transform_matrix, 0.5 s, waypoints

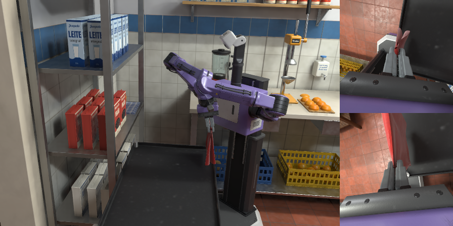R 372 103 1076, 17 43 -89, 67 -71 -22, 6. L 477 205 1071, -14 15 -98, 67 -71 -21, 7. Camera 1513 1101 1651, -61 -71 -35, -76 65 3
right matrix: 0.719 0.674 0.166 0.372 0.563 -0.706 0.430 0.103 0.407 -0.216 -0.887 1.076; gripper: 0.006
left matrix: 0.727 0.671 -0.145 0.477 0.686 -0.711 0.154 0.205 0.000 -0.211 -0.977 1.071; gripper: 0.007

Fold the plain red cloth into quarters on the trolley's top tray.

right matrix: 0.746 0.657 0.111 0.318 0.534 -0.689 0.490 0.158 0.398 -0.306 -0.865 1.074
left matrix: 0.727 0.653 -0.213 0.423 0.686 -0.693 0.220 0.260 -0.004 -0.306 -0.952 1.069; gripper: 0.005
